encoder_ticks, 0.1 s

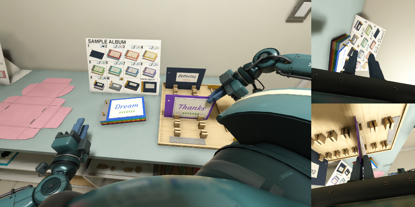R joints 73 124 -85 119 -54 59 -67, 273 -451 143, 39 43 -82, -76 65 -2, 3. L joints 67 35 -108 122 146 65 -162, 471 5 116, 88 -47 -9, 12 2 99, 26. Torso joints 355. Base. Head -36 44. Camera 96 -48 487, 58 -42 -69, -59 -81 0
2877,3456,1082,3405,1436,2714,1286,3,2815,2445,820,3431,3710,2790,206,26,355,0,0,2048,1639,2549

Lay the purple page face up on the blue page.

2877,3459,1086,3408,1436,2714,1289,0,2815,2445,820,3431,3710,2790,206,26,355,0,0,2048,1640,2549
